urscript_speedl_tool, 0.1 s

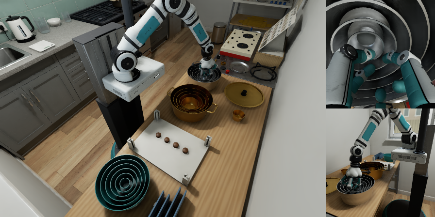R 313 762 1061, 18 97 17, 70 -24 67, 39, tips 0 -29 147, 18 -6 147, 16 22 108, -16 22 108, -17 -5 146. Base. Camera 835, -2 74 67, 100 3 0

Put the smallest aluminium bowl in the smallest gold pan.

speedl(in_tool([-0.007, -0.011, 0.028, 0.00, 0.00, 0.00]), a=5)
rq_move(192)
set_thumb([0.000, 0.000, 0.000])
set_index([0.000, 0.000, 0.000])
set_middle([0.000, 0.000, 0.000])
set_ring([0.000, 0.000, 0.000])
set_little([0.000, 0.000, 0.000])
set_base([0.000, 0.000, 0.00])
